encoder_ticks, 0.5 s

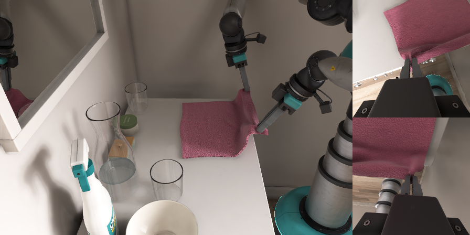R joints 24 116 -55 132 109 -61 58, 150 -336 90, -22 21 -95, -69 -72 -1, 4. L joints 85 8 -101 117 55 -66 59, 303 -163 91, 26 -41 -87, -85 -52 -1, 4. Torso joints 242. Camera 882 180 585, -51 -64 -58, -76 65 -4
2318,3367,1426,3554,3288,1352,2713,4,3012,2133,901,3377,2671,1302,2719,4,242

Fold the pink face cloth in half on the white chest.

2305,3308,1500,3433,3202,1336,2718,5,2991,2073,899,3189,2656,1413,2634,5,241
